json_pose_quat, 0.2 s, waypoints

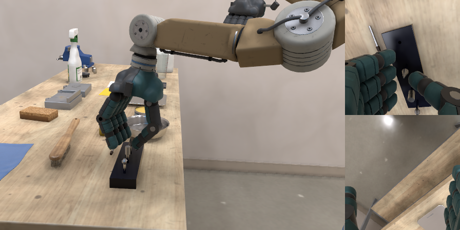R 623 23 275, 0 0 -100, 0 100 0, 156, tips 0 -96 181, 43 93 184, 14 93 184, -14 93 184, -43 93 184. L 546 619 76, 9 14 -99, -86 -49 -15, 20, tips 0 24 180, 43 -22 183, 14 -22 183, -14 -22 183, -43 -22 183. Camera -35 1062 388, 66 -68 -32, -70 -71 6
{"right": {"position": [0.623, 0.023, 0.275], "rotation": [0.001, -0.001, -1.000, 0.001], "gripper": 0.156, "thumb": [0.000, -0.096, 0.181], "index": [0.043, 0.093, 0.184], "middle": [0.014, 0.093, 0.184], "ring": [-0.014, 0.093, 0.184], "little": [-0.043, 0.093, 0.184]}, "left": {"position": [0.546, 0.619, 0.076], "rotation": [0.084, -0.862, 0.499, -0.006], "gripper": 0.020, "thumb": [0.000, 0.024, 0.180], "index": [0.043, -0.022, 0.183], "middle": [0.014, -0.022, 0.183], "ring": [-0.014, -0.022, 0.183], "little": [-0.043, -0.022, 0.183]}}

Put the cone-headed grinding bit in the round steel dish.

{"right": {"rotation": [0.001, -0.002, -1.000, 0.001]}, "left": {"position": [0.546, 0.618, 0.065], "rotation": [0.085, -0.862, 0.499, -0.006], "gripper": 0.022, "thumb": [0.000, 0.026, 0.180], "middle": [0.014, -0.022, 0.184], "ring": [-0.014, -0.022, 0.184]}}
